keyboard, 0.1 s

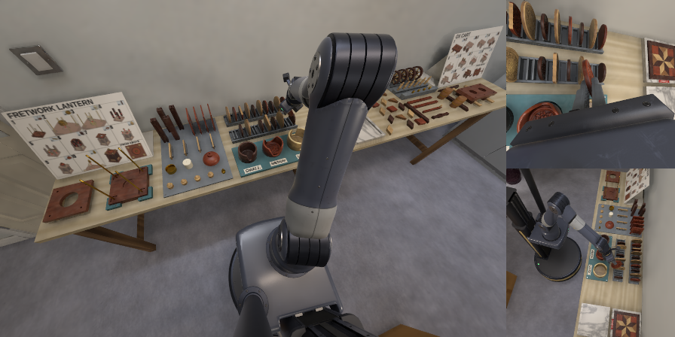R 165 509 664, 3 80 61, 75 -41 51, 8. Base. Head -12 57. Camera 1486, 0 84 54, 100 0 0

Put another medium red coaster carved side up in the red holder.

> a3 s7 i2 q2 l2 x8
